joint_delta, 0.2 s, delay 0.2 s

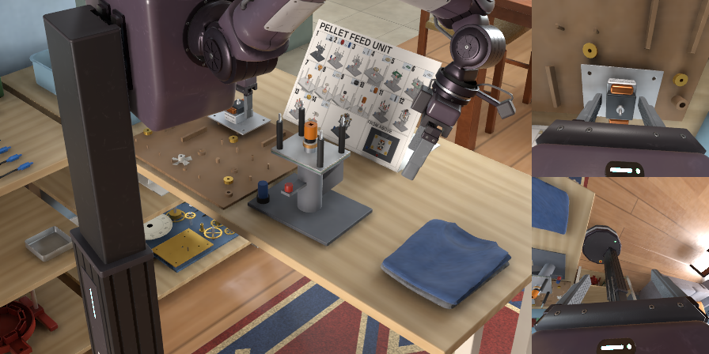R joints -1 135 -16 114 -77 51 152, 271 -438 1209, -36 17 -92, -73 -67 16, 110. L joints 70 48 -122 49 -43 17 -65, 486 488 818, 0 0 -100, -20 98 0, 66. Torso joints 876. Base. Camera -538 -1252 1914, 45 70 -55, 84 -55 -1

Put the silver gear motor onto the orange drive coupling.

L476480502466516510502500 B500500500
